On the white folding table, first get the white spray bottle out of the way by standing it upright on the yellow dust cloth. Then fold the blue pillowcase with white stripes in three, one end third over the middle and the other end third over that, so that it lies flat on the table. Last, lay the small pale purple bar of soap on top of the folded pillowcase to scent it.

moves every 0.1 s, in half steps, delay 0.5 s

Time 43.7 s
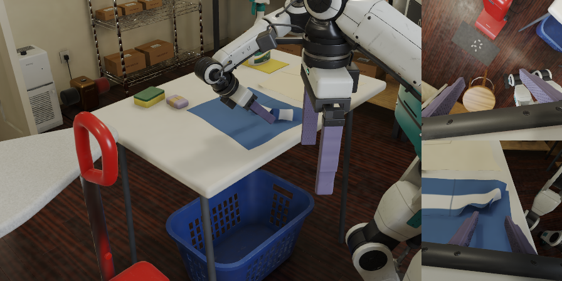C531 R540668557561570536549501413070e561592564 L540608406499600501504500600128e591573361

R526502515
R525500513
R526500505
R525500493
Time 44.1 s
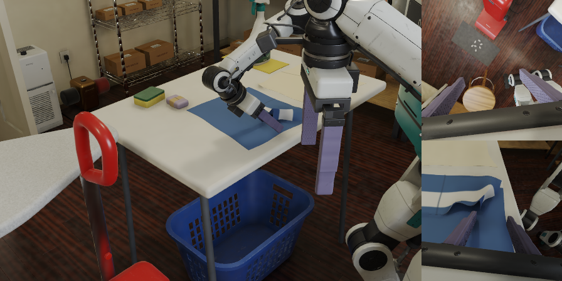C531 R546672556561571536550501413070e562593568 L540608406499600501504500600128e591573361

R523498481
R519498475
R517500472
R517502474
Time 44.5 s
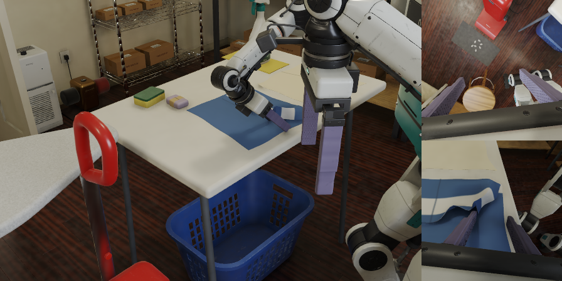C531 R551673558561571535550501413070e564592574 L540608406499600501504499600128e591573361

R511502483
hold
hold
R500500500
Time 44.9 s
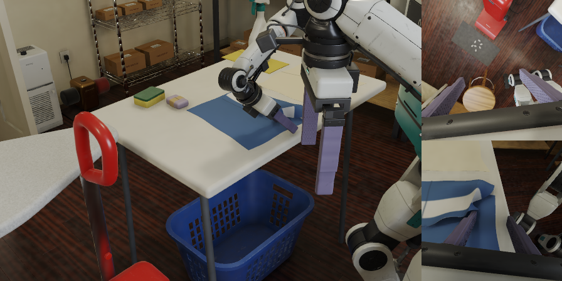C531 R556672553561571535550501413070e564592575 L540608406499600501504500600128e591573361

hold
R493498497
R479492490e491490477
R467488487e483486461
R459488490e485488458
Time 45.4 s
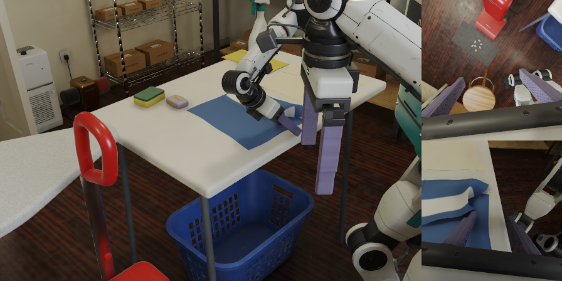C531 R557673551561571535549501413070e564592574 L540608406499600501504500600128e591573361

R459492500e491496467
R462494514
R466498524
R467500527
R474500522
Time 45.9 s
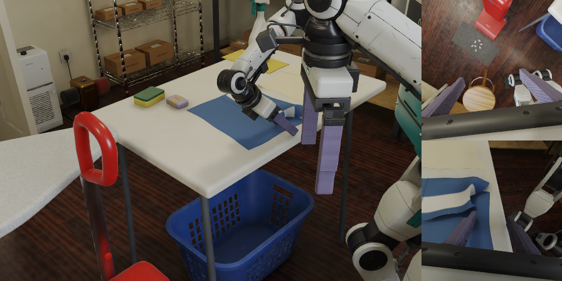C531 R552671549561571535549501413070e562590567 L540608405499600500504500600128e591573361

R486500511
hold
hold
R508504498500486500494
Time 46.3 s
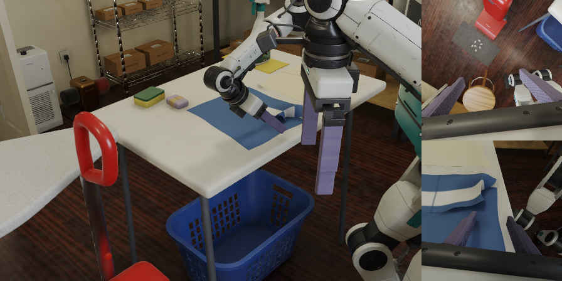C531 R544670552562571535549500413070e561591563 L540608406499600500504500600128e591573361

R516504497500474500487
R520502496500468500500
R520502496500466500481
R522502495500464500500
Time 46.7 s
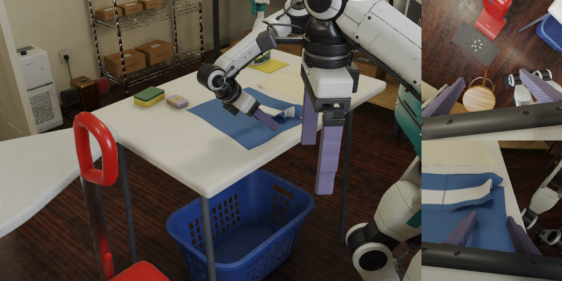C531 R541670555561571535549500413070e560592562 L540608406499600501504500600128e591573361

R521502493500466500491
R519502494500466500500
R518504496500466500496
R519504502500470500500
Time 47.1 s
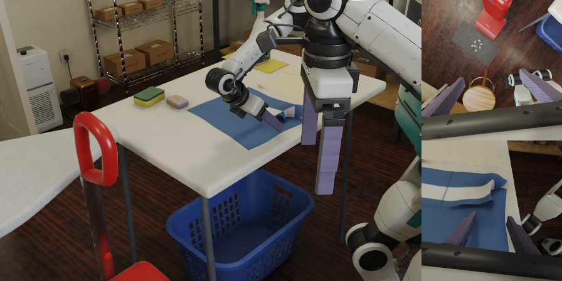C531 R544670554555571545563500422070e561589564 L540608406499600501504500600128e591573361

R518504508500476500500
R515506515500488498500
R513506522500496498500
R512504526
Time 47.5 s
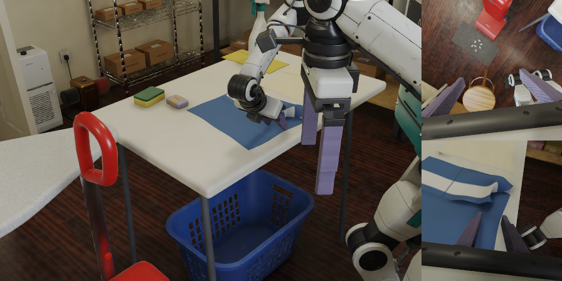C531 R548671553541571558581501442045e561586565 L540608406499600501504500600128e591573361

R514500526
R514498526
R511498524500500500469
R500498520
